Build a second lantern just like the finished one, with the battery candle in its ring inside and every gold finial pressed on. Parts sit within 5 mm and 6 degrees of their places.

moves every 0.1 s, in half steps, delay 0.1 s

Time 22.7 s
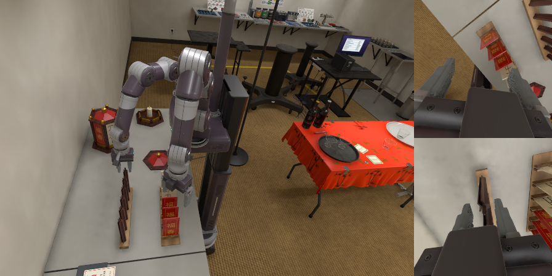C539 R424731451500600500598500518040e444614480 L493689389500600500417500556094e498567418

R500552502
R500536502
R500516502
hold
R503498504
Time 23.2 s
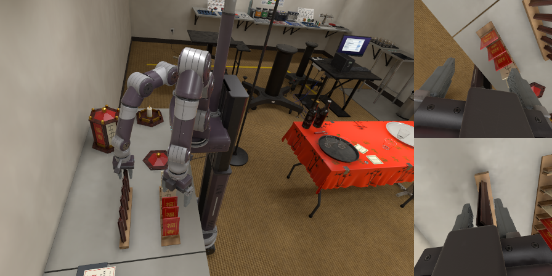C539 R424740451500600500598500518040e443621478 L493689389500600500417500556094e498567418

R503498504500500500460
hold
hold
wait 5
R503498504
hold
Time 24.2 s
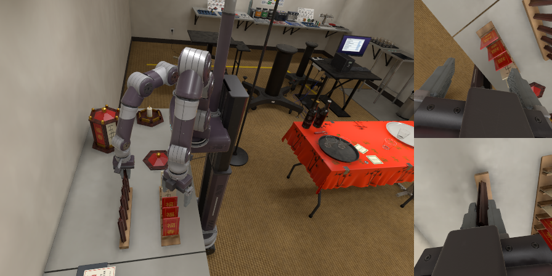C539 R424740451500600500598500518019e443621478 L493689389500600500417500556094e498567418

R501498504
hold
hold
R501482504
R501462506
R501452516500498500500
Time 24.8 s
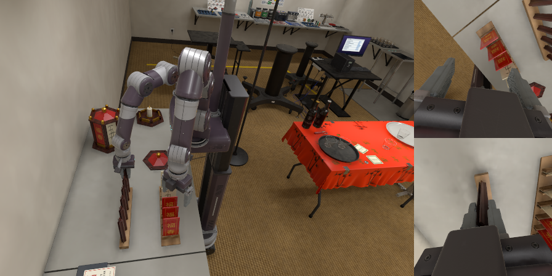C539 R424737451500600500598500519019e443617479 L493689389500600500417500556094e498567418

R499454535500496500500
R495466566500490500500
R489482598500486500500
R485490617500482500500
R482494624502478500500
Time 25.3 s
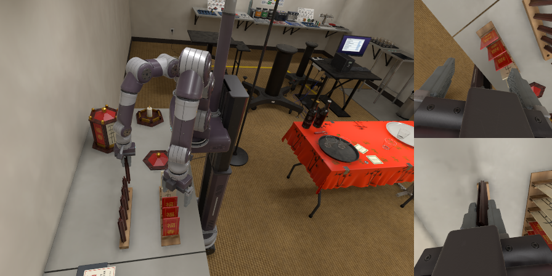C539 R423729468500600499596501527019e438605490 L493689389500600500417500556094e498567418

R478496625502474500500
R475496623502472500500
R475496623502470500500
R474496625502470500500
R472496628502468502500
